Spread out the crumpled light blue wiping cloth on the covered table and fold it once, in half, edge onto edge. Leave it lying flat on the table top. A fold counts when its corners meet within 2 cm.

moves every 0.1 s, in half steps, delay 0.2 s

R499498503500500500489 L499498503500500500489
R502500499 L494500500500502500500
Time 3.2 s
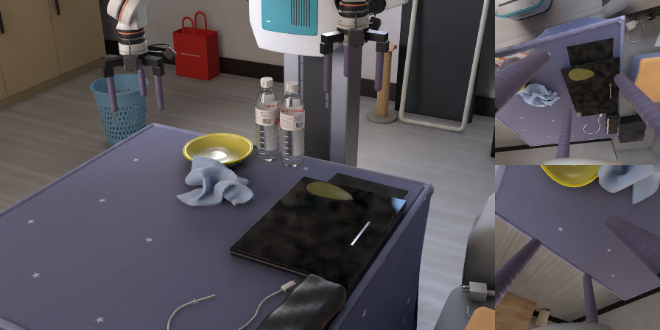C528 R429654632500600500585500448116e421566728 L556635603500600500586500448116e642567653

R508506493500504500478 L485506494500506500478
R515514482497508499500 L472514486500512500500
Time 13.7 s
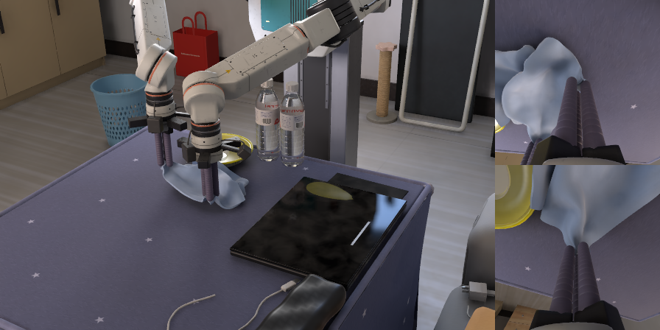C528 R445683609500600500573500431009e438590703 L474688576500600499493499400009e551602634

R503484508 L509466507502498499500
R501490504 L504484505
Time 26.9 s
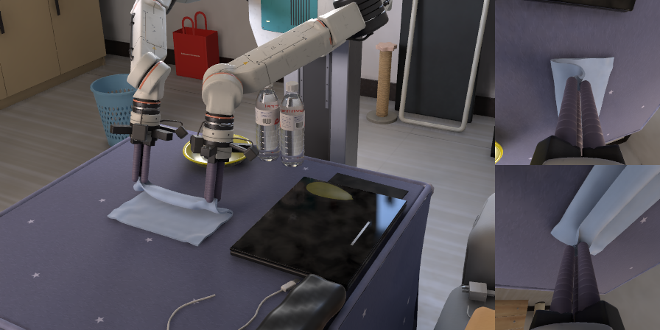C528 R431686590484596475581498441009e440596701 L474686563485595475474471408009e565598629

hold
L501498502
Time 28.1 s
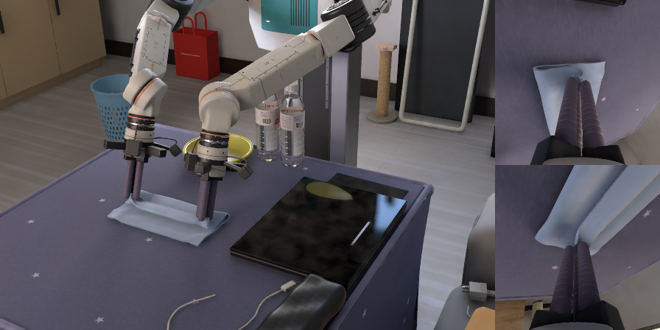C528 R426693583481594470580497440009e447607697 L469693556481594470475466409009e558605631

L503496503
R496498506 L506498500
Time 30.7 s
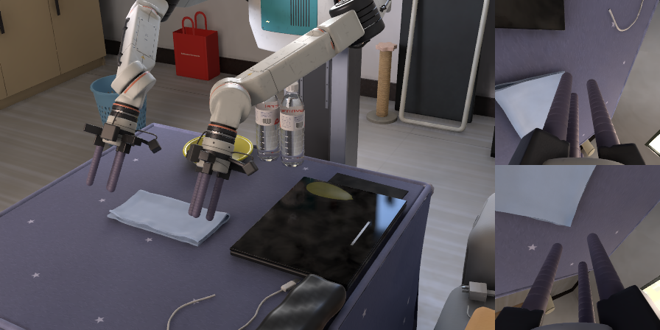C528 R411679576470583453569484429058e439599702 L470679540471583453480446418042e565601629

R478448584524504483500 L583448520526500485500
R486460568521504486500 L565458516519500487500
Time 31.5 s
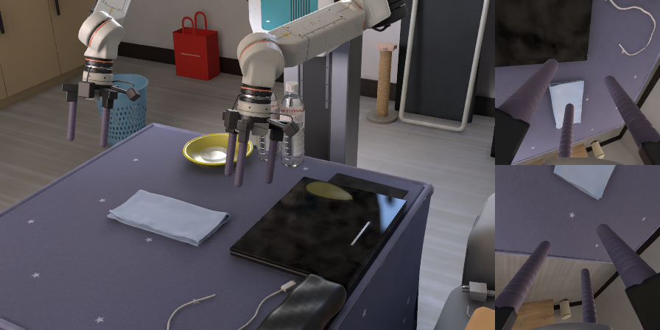C528 R404663599484595473563489423085e427584713 L494663544484595474474470408085e576592628

hold
L503496503
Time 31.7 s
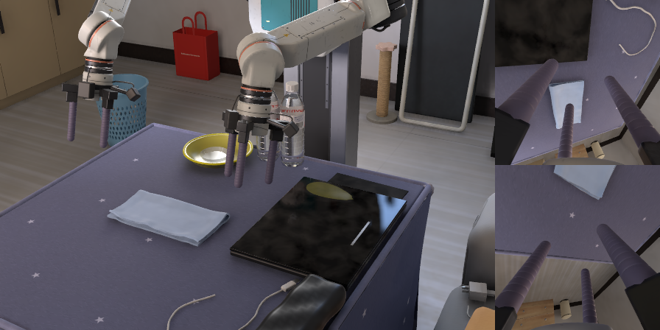C528 R405663599484595474563489423085e427584713 L494663544484595474474470408085e576592628

R501498504
hold
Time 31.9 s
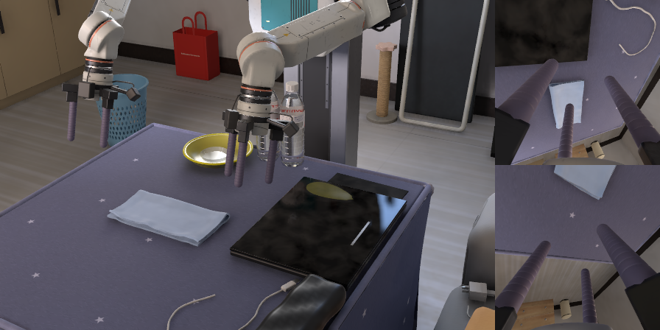C528 R405663599484595474563489423085e427584713 L494663544484595474474470408085e576592628

hold
hold
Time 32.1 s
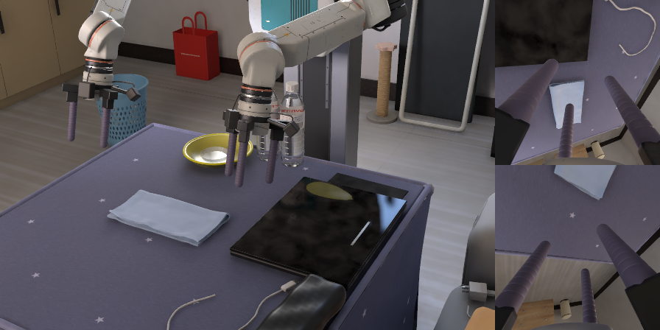C528 R405663599484595474563489423085e427584713 L494663544484595474474470408085e577592628

hold
hold
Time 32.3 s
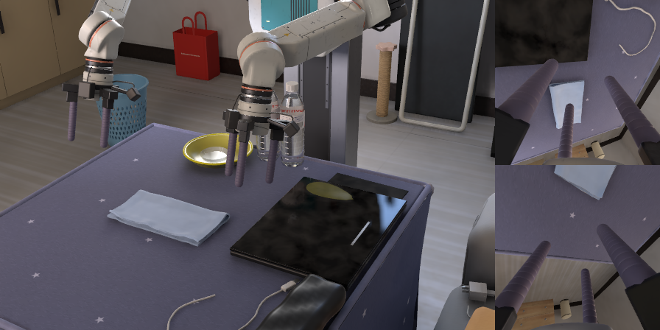C528 R405663599484595474563489423085e427584713 L494663544484595474474470408085e577592628

hold
hold
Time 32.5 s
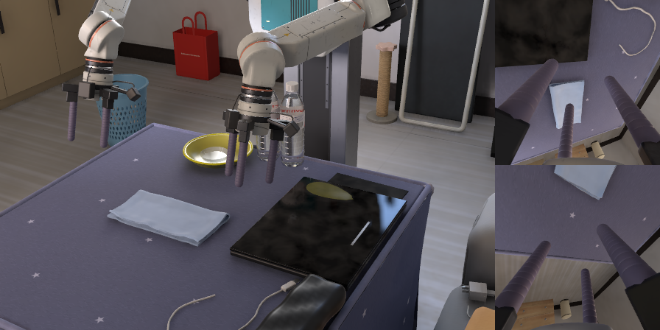C528 R405663599484595474563489423085e427584713 L494663544484595474474470408085e577592628

hold
hold
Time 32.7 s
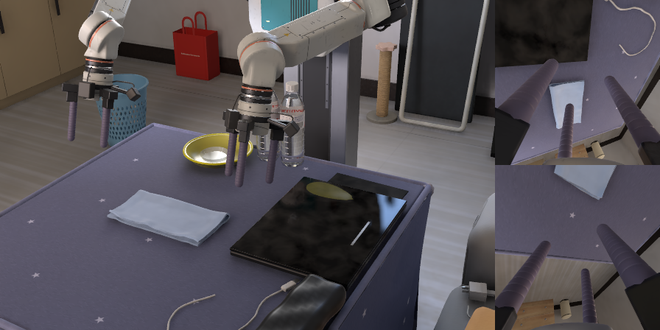C528 R405663599484595474563489423085e427584713 L494663544484595474474470408085e577592628

done
